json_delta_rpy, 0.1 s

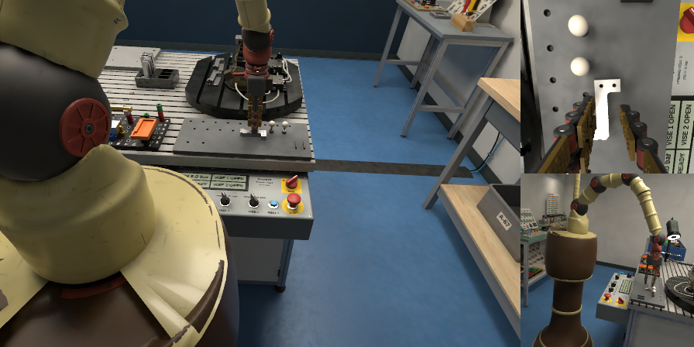R 559 -330 966, 0 0 -100, -98 19 0, 30. Base. Camera -250 -154 1505, 72 -18 -67, -21 -98 4

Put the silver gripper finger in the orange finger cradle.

{"arm": {"position": {"x": 1.6, "y": 0.0, "z": -0.3}}}
